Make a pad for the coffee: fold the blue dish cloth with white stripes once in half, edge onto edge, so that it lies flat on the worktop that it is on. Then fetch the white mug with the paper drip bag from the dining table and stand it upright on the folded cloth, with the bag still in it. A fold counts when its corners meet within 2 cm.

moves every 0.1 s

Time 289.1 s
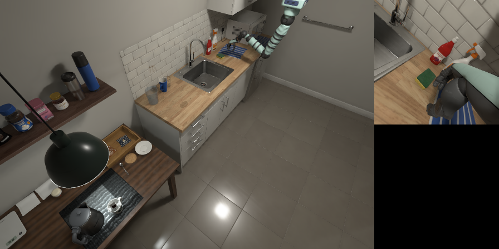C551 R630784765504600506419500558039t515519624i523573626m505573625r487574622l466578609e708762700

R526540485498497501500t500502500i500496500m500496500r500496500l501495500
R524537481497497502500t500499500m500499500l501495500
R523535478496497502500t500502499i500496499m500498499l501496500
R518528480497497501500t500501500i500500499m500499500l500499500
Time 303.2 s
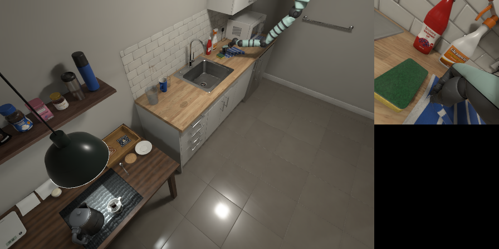C551 R615812795496600504432494573000t514537626i521549625m505549626r489547622l472548609e712752742

R524504488500496500500
R527503485499495500500
R529503485499495499500
R527503486500496499500
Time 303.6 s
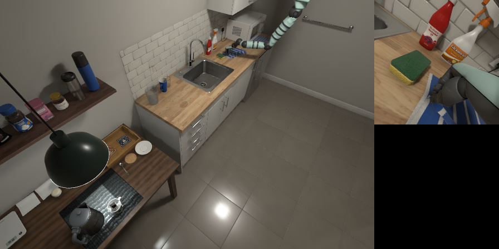C551 R626812789496600504427495568000t514537626i521549625m505549627r489547622l472548609e724758738

R522503488500496500500
R517503491
R511503495
R505503498500499499500
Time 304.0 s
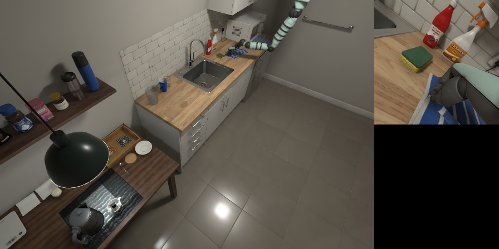C551 R633812785495600504425494566000t514537626i521549625m505549627r489547622l472548609e732761735

hold
hold
R503495498
R504486496499500499500
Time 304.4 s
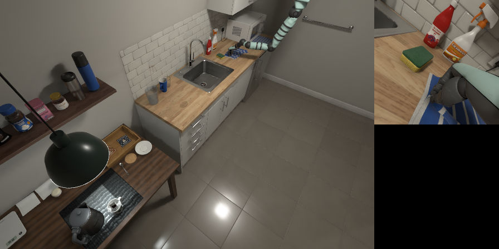C551 R634811785496600504424495565000t514537626i521549625m505549627r489547622l472548609e733761735

R504476495499500499500
R504471494499499499500
R507470492499499499500
R509471493499499498500
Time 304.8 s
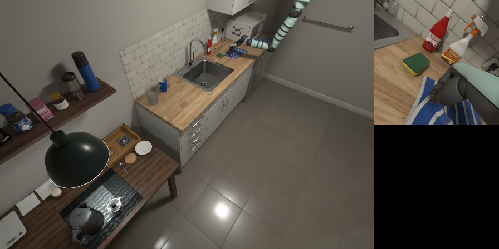C551 R636801783497600502424497564000t514537626i521549625m505549627r489547622l472548609e732761734

R508475493499498498500
R506479494
R506483495499499499500
R505486496499499498500
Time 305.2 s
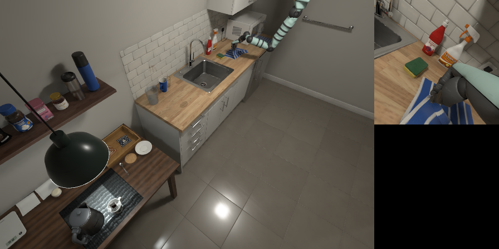C551 R640789779499600501422499563000t514537626i521549625m505549627r489547622l472548609e729760733

R502492498
R500498499
hold
hold
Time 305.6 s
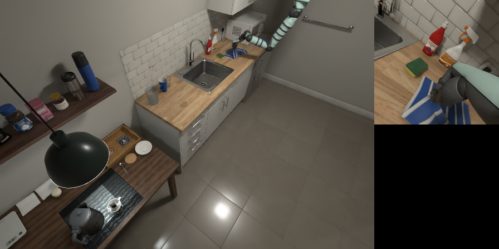C551 R640787779500600500422500562000t514537626i521549625m505549627r489547622l472548609e726759733

hold
hold
hold
R493495504500501500500
R487491508
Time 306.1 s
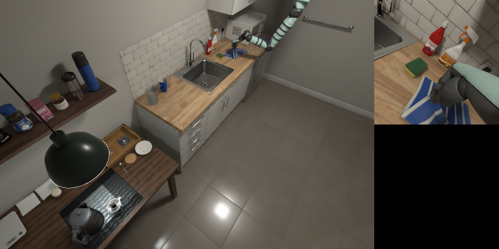C551 R639787779500600500422500563000t514537626i521549625m505549627r489547622l472548609e724758734

R482496510500502501500
R481507511501503501500
R481513510501503501500
R483516508501502502500
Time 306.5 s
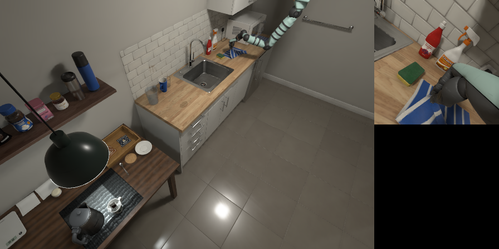C551 R631788784500600501425499566000t514537626i521549625m505549627r489547622l472548609e720756736

R488517506501502502500
R492515503501502502500
R495508502
hold
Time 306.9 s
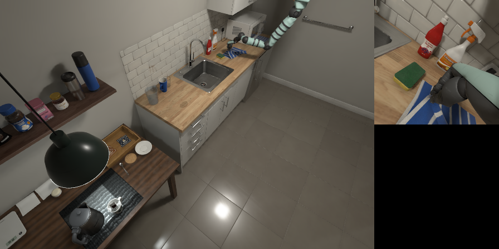C551 R627794786498600502426497567000t514537626i521549625m505549627r489547622l472548609e721756737

R500500500
hold
hold
hold
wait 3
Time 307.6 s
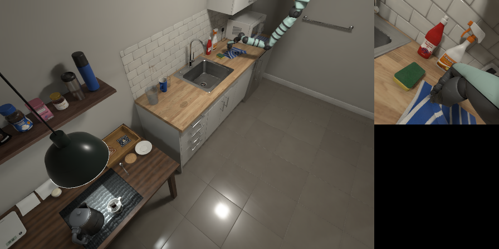C551 R627794786497600502426496567000t514537626i521549625m505549627r489547622l472548609e721757737

R494505502500502500500
R488511504500503500500
R484515506500503500500
R484520507501504501500
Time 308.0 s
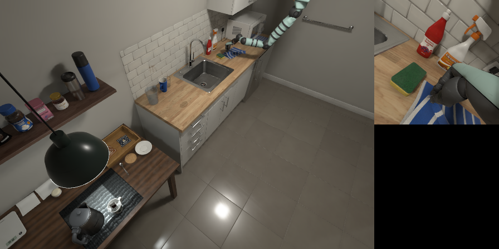C551 R621800788497600503429496571000t514537626i521549625m505549627r489547622l472548609e717755738

R484521506501504501500
R488521503501503501500
R491518503501503501500
R495515501500503500500
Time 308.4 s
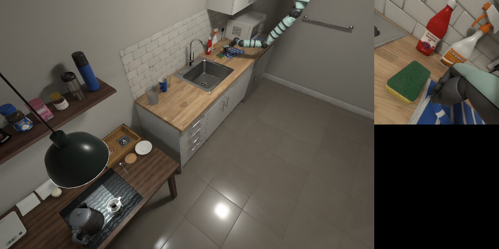C551 R616809790497600504433495574000t514537626i521549625m505549627r489547622l472548609e713753739

R496507501
hold
R501501500
hold
R500501500
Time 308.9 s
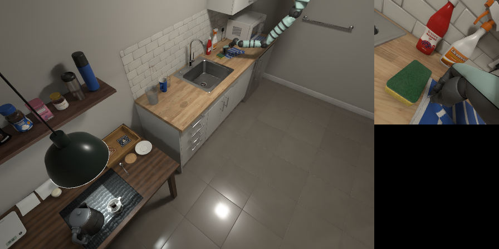C551 R616810790497600504434495575000t514537626i521549625m505549627r489547622l472548609e712752739

R501505501
R504509501
R512507499500498500500
R519502496500496500500
